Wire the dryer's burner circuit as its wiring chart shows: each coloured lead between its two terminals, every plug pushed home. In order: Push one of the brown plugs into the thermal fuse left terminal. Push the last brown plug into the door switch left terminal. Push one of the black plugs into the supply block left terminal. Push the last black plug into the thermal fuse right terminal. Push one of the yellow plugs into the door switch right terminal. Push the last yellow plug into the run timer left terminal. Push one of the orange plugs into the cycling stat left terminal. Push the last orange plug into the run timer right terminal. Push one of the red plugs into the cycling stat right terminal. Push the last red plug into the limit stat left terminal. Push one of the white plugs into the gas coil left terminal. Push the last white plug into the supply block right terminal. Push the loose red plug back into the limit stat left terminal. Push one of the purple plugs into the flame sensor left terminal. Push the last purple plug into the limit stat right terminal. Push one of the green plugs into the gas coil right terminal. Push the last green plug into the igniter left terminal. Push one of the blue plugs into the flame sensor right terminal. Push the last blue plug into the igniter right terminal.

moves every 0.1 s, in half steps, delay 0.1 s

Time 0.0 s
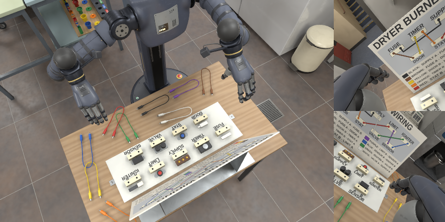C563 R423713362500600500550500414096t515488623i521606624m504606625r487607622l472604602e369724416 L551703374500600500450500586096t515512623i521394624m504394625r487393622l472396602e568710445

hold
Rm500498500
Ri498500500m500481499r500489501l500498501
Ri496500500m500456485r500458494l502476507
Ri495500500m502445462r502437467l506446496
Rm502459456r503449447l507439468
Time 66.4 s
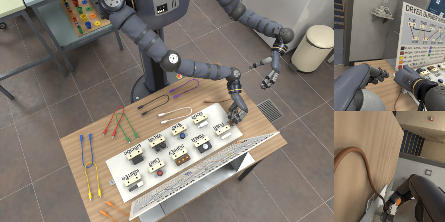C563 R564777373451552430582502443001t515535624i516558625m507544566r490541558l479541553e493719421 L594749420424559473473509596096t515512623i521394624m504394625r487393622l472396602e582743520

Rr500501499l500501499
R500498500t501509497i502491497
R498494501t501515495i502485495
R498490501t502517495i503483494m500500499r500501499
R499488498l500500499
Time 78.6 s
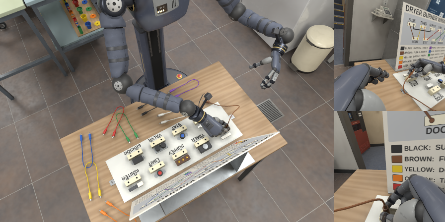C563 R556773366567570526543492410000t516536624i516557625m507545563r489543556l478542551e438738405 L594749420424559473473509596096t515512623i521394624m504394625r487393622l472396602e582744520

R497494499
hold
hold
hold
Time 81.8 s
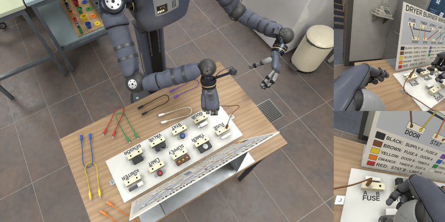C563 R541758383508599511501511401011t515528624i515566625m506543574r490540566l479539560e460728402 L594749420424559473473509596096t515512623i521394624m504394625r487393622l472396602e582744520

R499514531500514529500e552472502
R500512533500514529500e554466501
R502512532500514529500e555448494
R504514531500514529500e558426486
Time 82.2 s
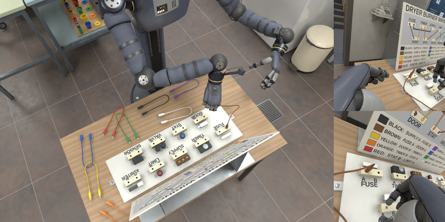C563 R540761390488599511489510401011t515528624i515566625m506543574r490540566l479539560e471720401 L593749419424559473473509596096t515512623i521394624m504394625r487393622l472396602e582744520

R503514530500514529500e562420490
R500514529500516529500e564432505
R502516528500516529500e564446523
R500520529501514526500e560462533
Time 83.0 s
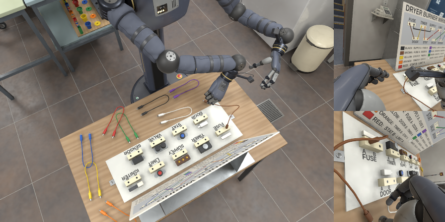C563 R539771402455587517466501406011t515528624i515566625m506543574r490540566l479539560e493706411 L594749420424559473473509596096t515512623i521394624m504394625r487393622l472396602e582744520

R498528510500504509500
R498514505
hold
hold
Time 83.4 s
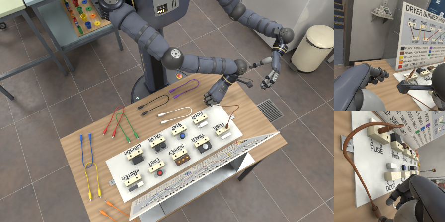C563 R538776403450585518464499407011t515528624i515566625m506543574r490540566l479539560e495708415 L594749420424559473473509596096t515512623i521394624m504394625r487393622l472396602e582744520

R500508500
R501516502
R501520502
R500520500
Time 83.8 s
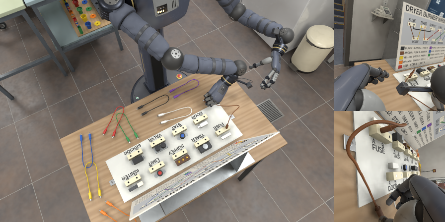C563 R538778404450585518464499407011t515528624i515566625m506543574r490540566l479539560e496709416 L593749420424559473473509596096t515512623i521394624m504394625r487393622l472396602e582744520

R500518500
R498514501
hold
hold
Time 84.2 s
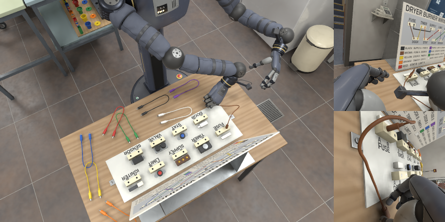C563 R539781404451585518464499407011t514528624i515566625m506543574r490540566l479539560e496710418 L594749420424559473473509596096t515512623i521394624m504394625r487393622l472396602e582744520

hold
R499506503
R500508504
hold
R499508503t502498500
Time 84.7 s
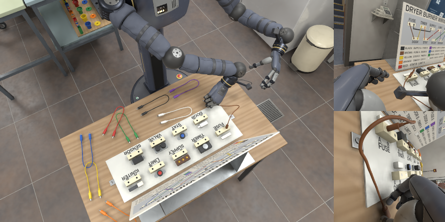C563 R539781404451585518464499407011t514529624i515567625m506544574r490540566l479539560e497711418 L593749420424559473473509596096t515512623i521394624m504394625r487393622l472396602e582744520

hold
Rt503497501
Rt502502501i501496500
Rt502503501i501495500
Rt502504500
Rt501505500i501493500
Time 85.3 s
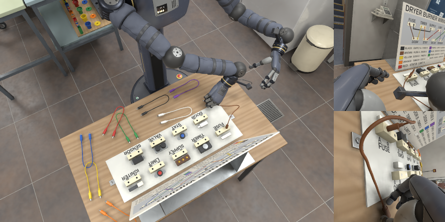C563 R539781404450585518464499407010t514530625i515566626m506544574r490540566l479539560e497710419 L593749420424559473473509596096t515512623i521394624m504394625r487393622l472396602e582744520

Rt501506500i501492500
Ri501491499
Rt501505500i502489499
Rt501505500i502489499
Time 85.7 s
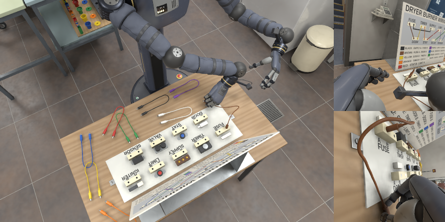C563 R539780404450585517464498407003t514536625i515564627m506544574r490540566l479539560e497710419 L593749420424559473473509596096t515512623i521394624m504394625r487393622l472396602e582744520

Rt501506500i502488499
hold
Rt501504498i502487496r500500499
Rt502507497i502486496m500500497r500500497l500500497
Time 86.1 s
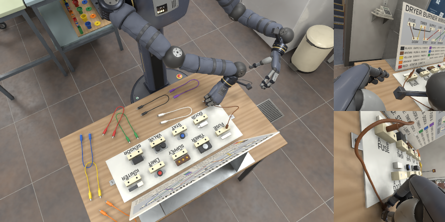C563 R539781404450585518464498407000t514538625i515559627m506544574r490540566l479539560e497710419 L593749420424559473473509596096t515512623i521394624m504394625r487393622l472396602e582744520

Rl501500497
Rt503509497i502490497m500500497r500500497
Rt504513496i502490497m500500497r500500497l501501498
R500502504t504518493i502485494m500500497l500500498
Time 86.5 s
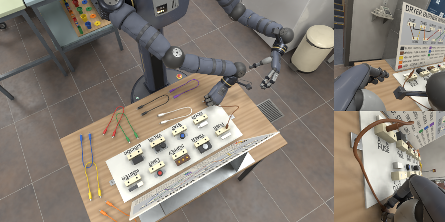C563 R539781403450585518464498407000t514536625i516556627m506544570r490540562l479539556e497710418 L593749420424559473473509596096t515512623i521394624m504394625r487393622l472396602e582744520

R500494504t504521492i503482493m500500497r500500497l500500498
R501486502t504520493i503483493m500500497r500500497l500500498
R502480499t503516495i502490496m500500497l500501498
R501480502t503511497i501493497m500500497r499501497l500501498
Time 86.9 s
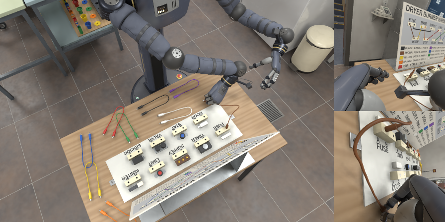C563 R539778404450585518464499407000t514537625i516556627m506544566r491540559l479540554e496709417 L594749420424559473473509596096t515512623i521394624m504394625r487393622l472396602e582744520

R499482503t503512496m500500497
R498488501m500501498l500501499
Rr500502499l500501499
hold
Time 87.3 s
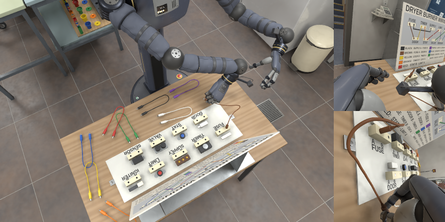C563 R539776404451585518464499407000t516538625i516558627m506545564r490542557l478541552e496708416 L594749420424559473473509596096t515512623i521394624m504394625r487393622l472396602e582744520

hold
R496496497497500495500
R495492494494500487500e478490468
R490488489491500480500
